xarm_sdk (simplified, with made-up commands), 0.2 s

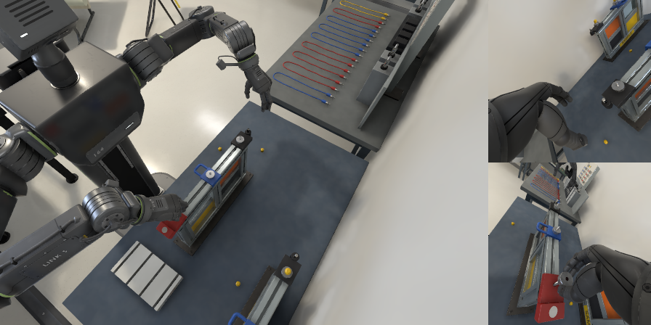R 406 -76 305, -2 2 -100, 51 86 1, 23, tips 13 21 104, 20 57 105, 5 57 105, -9 35 50, -18 34 45. L 396 355 342, 0 0 -100, -98 18 0, 62, tips 13 -2 104, 20 -76 105, 5 -77 105, -8 -33 56, -18 -33 50. Base. Camera 684 -175 965, -27 44 -86, 83 55 2
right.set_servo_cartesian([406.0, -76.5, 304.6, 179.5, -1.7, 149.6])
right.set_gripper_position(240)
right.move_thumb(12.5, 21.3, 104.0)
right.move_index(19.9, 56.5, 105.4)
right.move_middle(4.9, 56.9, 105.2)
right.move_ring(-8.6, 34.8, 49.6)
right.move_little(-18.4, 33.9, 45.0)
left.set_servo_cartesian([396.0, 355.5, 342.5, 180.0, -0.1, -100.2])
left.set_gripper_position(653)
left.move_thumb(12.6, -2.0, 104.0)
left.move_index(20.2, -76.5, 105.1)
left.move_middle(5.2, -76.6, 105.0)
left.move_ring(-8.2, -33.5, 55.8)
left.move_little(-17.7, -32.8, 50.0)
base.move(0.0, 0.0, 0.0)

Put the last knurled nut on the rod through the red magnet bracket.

right.set_servo_cartesian([405.2, -76.4, 299.1, 179.4, -1.6, 149.5])
right.set_gripper_position(79)
right.move_thumb(12.4, 25.4, 103.1)
right.move_index(19.8, 55.3, 105.2)
right.move_middle(4.6, 53.8, 104.2)
right.move_ring(-8.8, 35.0, 49.1)
right.move_little(-18.2, 33.8, 45.0)
left.set_servo_cartesian([395.7, 355.5, 342.5, 180.0, -0.1, -100.2])
left.move_thumb(12.5, -2.2, 104.0)
left.move_middle(5.2, -76.7, 105.0)
left.move_ring(-8.3, -33.4, 55.8)
left.move_little(-17.5, -32.8, 49.9)
base.move(0.0, -0.1, 0.0)
